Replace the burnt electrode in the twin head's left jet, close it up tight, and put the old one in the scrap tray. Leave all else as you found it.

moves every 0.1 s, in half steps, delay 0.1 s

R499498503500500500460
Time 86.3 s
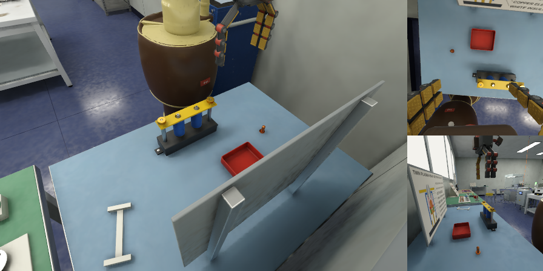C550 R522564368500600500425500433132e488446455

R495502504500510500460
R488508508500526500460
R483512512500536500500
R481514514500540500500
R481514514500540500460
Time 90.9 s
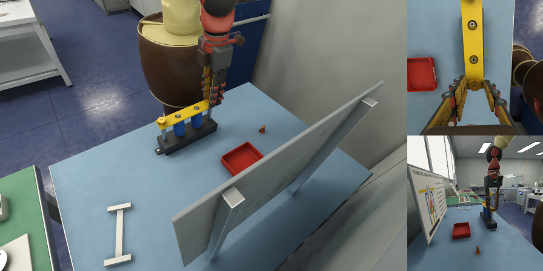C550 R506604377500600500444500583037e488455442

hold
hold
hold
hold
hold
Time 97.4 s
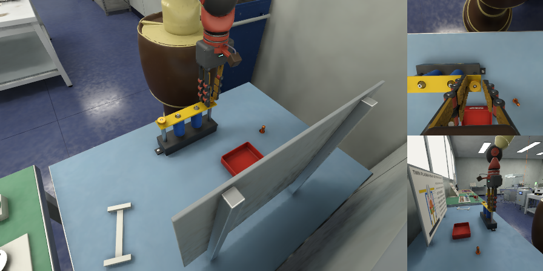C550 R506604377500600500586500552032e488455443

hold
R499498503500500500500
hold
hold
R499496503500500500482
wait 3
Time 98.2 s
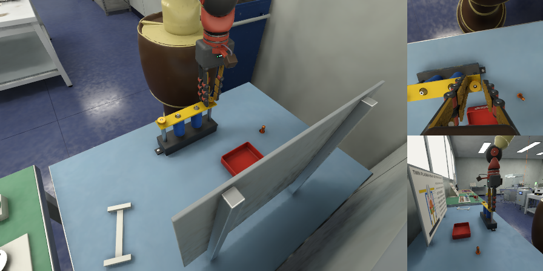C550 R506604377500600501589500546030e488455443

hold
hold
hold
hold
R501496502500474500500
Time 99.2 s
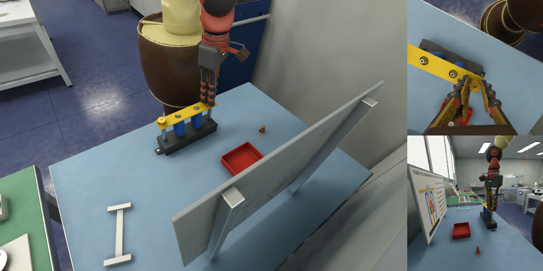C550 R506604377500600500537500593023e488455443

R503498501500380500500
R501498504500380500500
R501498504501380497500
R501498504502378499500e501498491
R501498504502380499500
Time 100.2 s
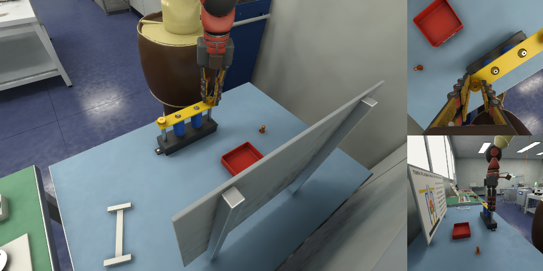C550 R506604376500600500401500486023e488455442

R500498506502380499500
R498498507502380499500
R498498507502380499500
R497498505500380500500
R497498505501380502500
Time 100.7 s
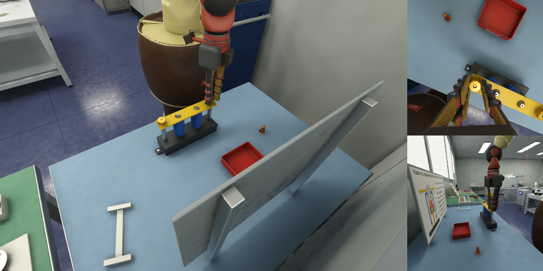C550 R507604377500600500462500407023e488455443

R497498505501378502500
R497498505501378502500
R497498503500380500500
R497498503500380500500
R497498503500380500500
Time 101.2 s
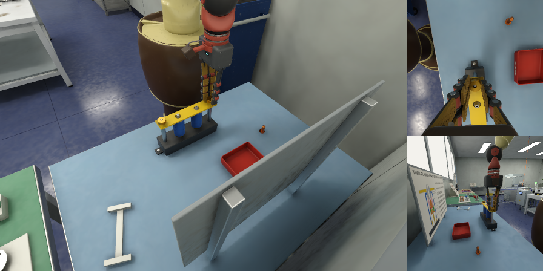C550 R507604377500600500561500421023e488455443

R496498501500380500500
R496498501500380500500
R498498501500404500515
R498498501500448500509
hold
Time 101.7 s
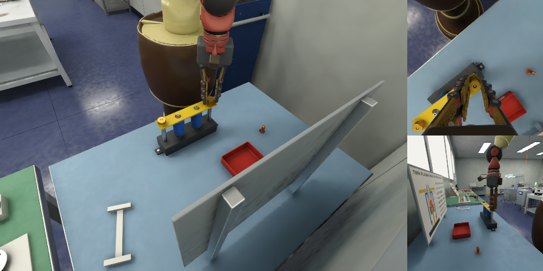C550 R507604377500600500600500502023e488455443

hold
hold
hold
hold
hold
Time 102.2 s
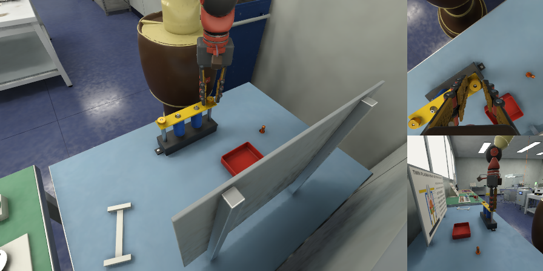C550 R506604377500600500600500505032e488455442

R499496504500526500500
R499496503500570500500
R499496503498604501500
R501496502499618503500
R501498502501620502500
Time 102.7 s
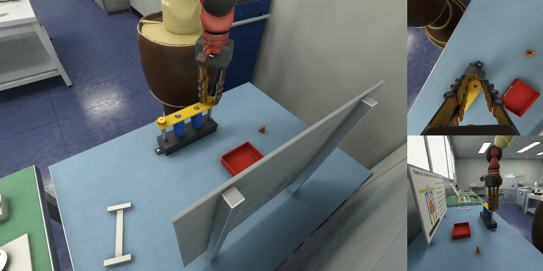C550 R506604377500600500590500456032e488455443

R501498502500620500500
R499498503500620500500
R499496503498620501500
R499496503500620500500
R499496503500620500500
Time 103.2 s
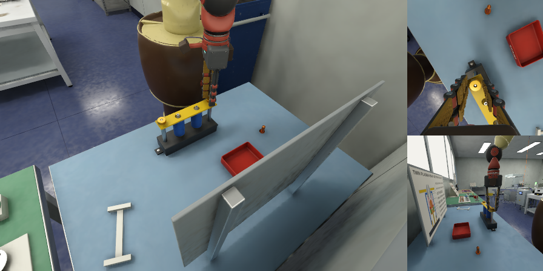C550 R506604377500600500507500400032e488455443

R499498503500620500500
R501498502498620501500
R501498502500620500500
R499496503500620500500
R499496503500620500500
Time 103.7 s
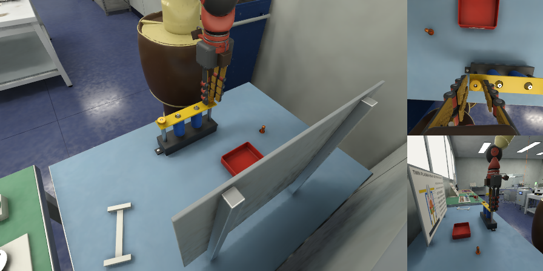C550 R507604377500600500417500444032e488455443

R499496503500620500500
R499498503500620500500
R499498503500620500500
R501498502500620500500
R501496502500620500500
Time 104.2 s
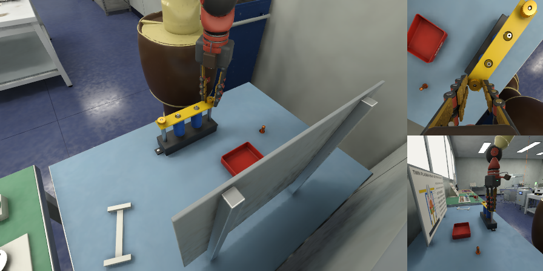C550 R506604377500600500410500543032e488455443

R499496503500620500500
R499496503498620501500
R499498503498620501500
R501498502500620500500
R501496502500620500500
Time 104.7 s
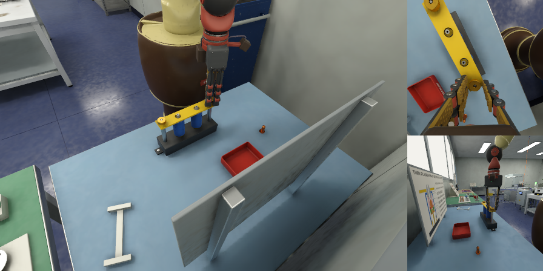C550 R506604377500600500492500600032e488455443

R501496502500620500500
R499496503500620500500
R499498504500620500500
R499498503500596500500
R499498503500552500500
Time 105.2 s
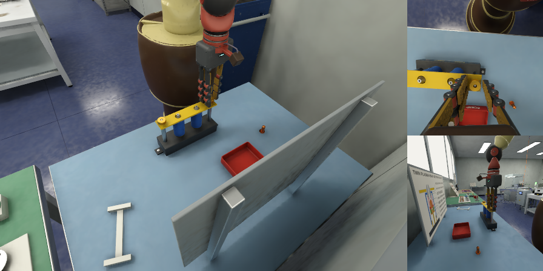C550 R506604377500600500582500558032e488455443

hold
R501496502
hold
hold
hold
R499498503498500501482
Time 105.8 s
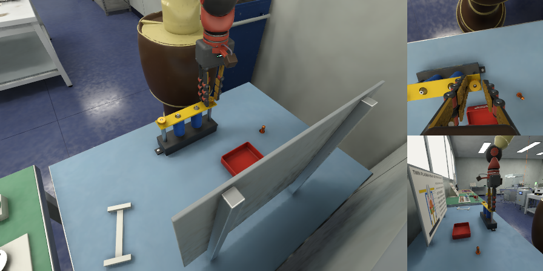C550 R506604377500600500589499546032e488455443

hold
hold
hold
hold
hold
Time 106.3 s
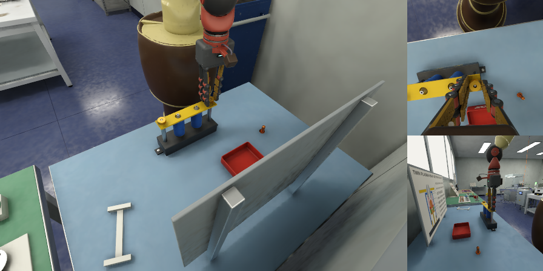C550 R506604377500600500589500546024e488455443

hold
hold
hold
hold
R499496503500474500500
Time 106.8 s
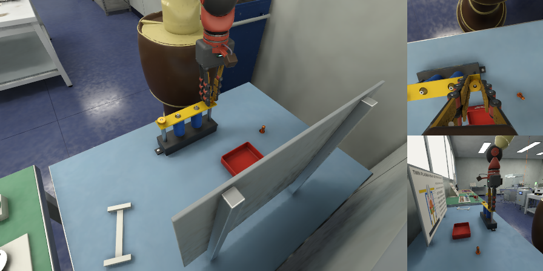C550 R506604377500600500589500546023e488455443

R499496503500430500500
R499496503500396500500
R501496502500382500500
R501496502500380500500
R501496502500380500500
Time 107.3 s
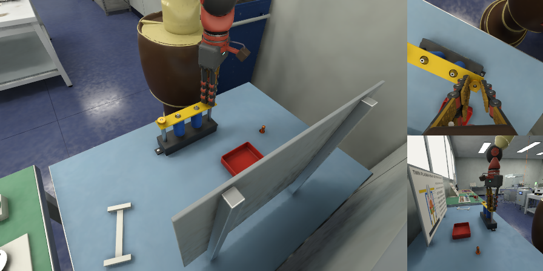C550 R506604377500600500536500593023e488455443

R501496502500380500500
R501496502500380500500
R501496502500380500500
R501496504500380500500
R501496504500380500500
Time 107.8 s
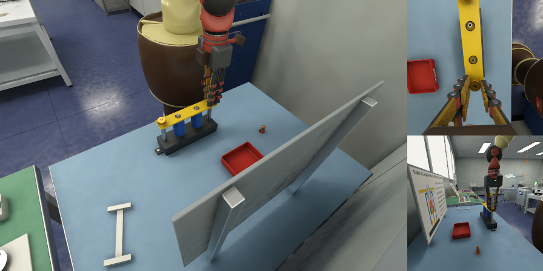C550 R506604377500600500438500579023e488455443

R501496504501380502500
R501496504501380502500
R499496504500378500500
R499496504502378499500
R499496504502380499500
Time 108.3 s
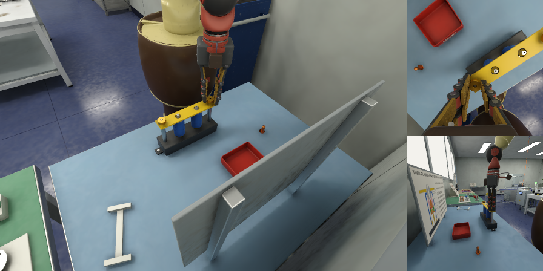C550 R506604377500600499401500486023e488455443

R499496504502380499500
R499496504500380500500
R499496504500380500500
R499496504500380500500
R499496504500380500500
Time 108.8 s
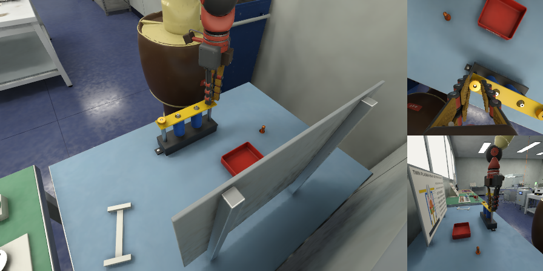C550 R507604377500600500462500407023e488455443

R499496504500380500500
R499496504500380500500
R497496505500380500500
R497496503500380500500
R499496503500380500500
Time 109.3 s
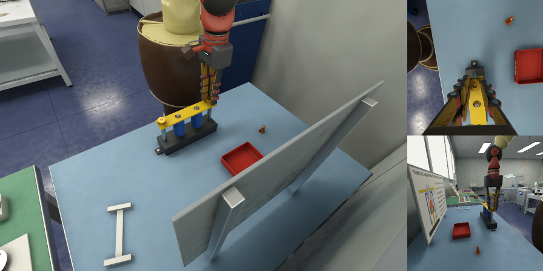C550 R507604377500600500561500421023e488455443

R499496503500380500500
R499496503500380500500
R499496503500404500514
R499496503500448500509
hold
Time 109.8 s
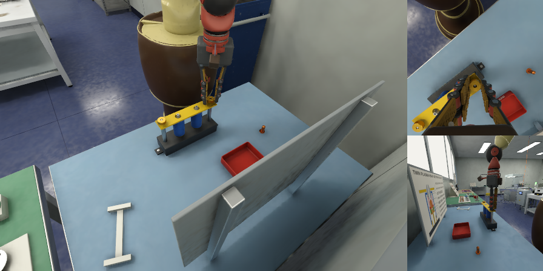C550 R507604377500600500600500502023e488455443

hold
hold
hold
hold
hold
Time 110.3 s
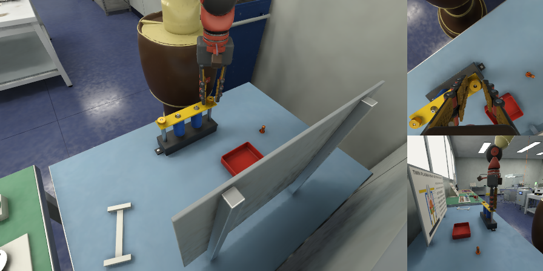C550 R506603377500600500600500504032e488455443

R499498503500526500500
R499498503500570500500
R499498503500604500500
R501496502500618500500
R501496502501620502500
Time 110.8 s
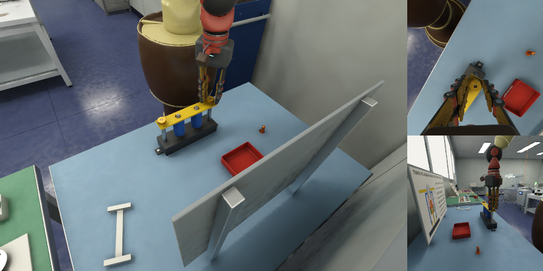C550 R506604377500600500590500455032e488455443

R501496502501620502500
R499498503498620501500
R499498503498620501500
R499496503500620500500
R501496502500620500500
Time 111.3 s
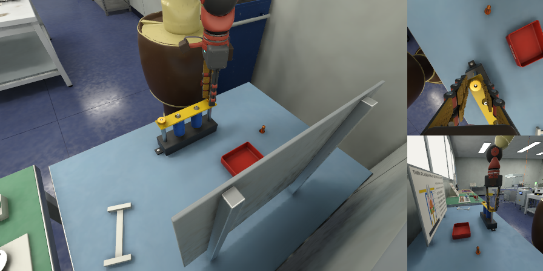C550 R506604377500600500517500401032e488455443

R498496501500620500500
R499498503500620500500
R499496503500620500500
R501498502500620500500
R501496502500620500500
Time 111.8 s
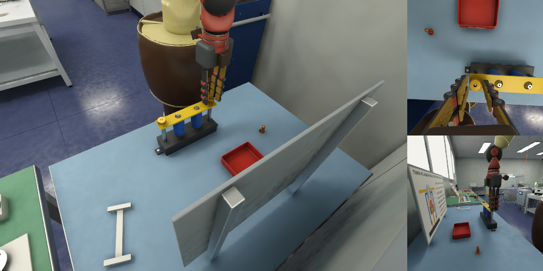C550 R506603377500600500417500444032e488455443

R499498503500620500500
R499496503500620500500
R499496503500620500500
R501496502500620500500
R499498503501620502500
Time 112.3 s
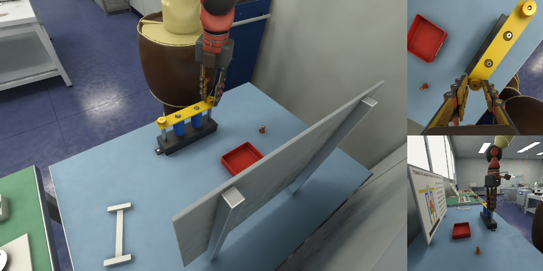C550 R506603377500600500406500534032e488455443

R499498503501620502500
R501496502498620501500
R501496502498620501500
R499496503498620501500
R499498503500620500500
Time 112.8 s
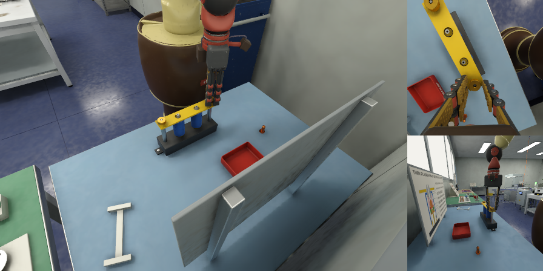C550 R506603377500600500492500600032e488455443

R499498503500620500500
R501498502500620500500
R501496502498620501500
R501496502498596501500
R499496503500550500500
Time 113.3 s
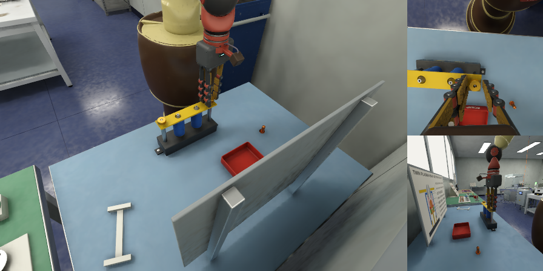C550 R506604377500600500582500558032e488455443

R499496503500514500500
hold
hold
R501498502500500500482
hold
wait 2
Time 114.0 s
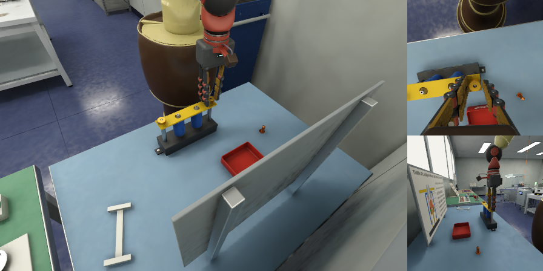C550 R507604377500600500589500547031e488455443

R499496503
hold
hold
hold
R499496503500492500500
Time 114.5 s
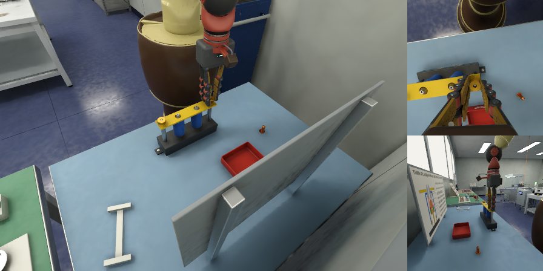C550 R507604377500600500588500547023e488455443

R499496503500454500500
R499496503500410500500
R499496503500386500500
R499496503500380500500
R499496503500380500500
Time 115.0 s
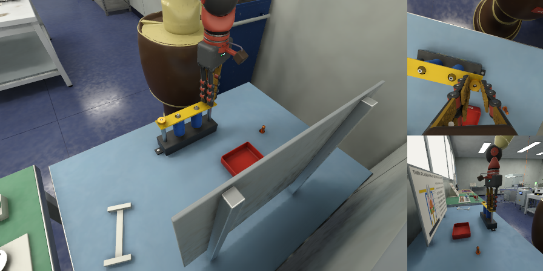C550 R507604377500600500555500584023e488455443

R499496503500380500500
R499496503502380499500
R499496503502380499500
R499496503502380499500
R499496503500380500500
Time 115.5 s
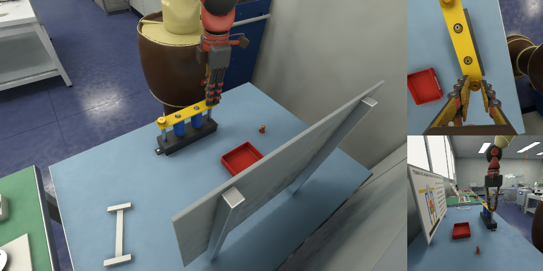C550 R506604377500600500465500594023e488455443

R499496503500380500500
R501496502502380499500
R501496502502380499500
R501496502500380500500
R499496503500380500500
